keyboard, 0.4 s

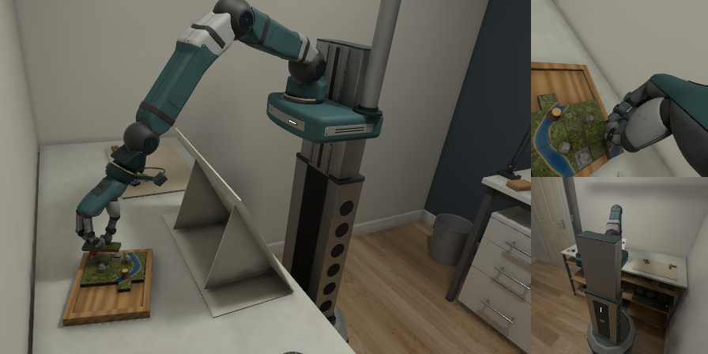R -313 498 685, -1 100 -1, -68 -2 -74, 7, tips 15 33 124, 22 58 126, 4 53 125. Base. Camera 584, 4 42 91, 100 -10 0

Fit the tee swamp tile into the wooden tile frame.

> d36 f18 s79 q6 x7
